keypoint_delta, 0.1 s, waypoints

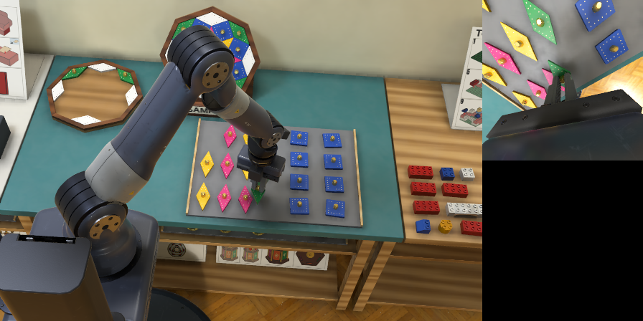R 90 1231 875, 0 100 0, 92 0 -39, 11. Base. Camera 1296, 3 79 61, 100 -4 0

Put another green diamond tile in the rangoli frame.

R439488533510500495492500506 B500500500
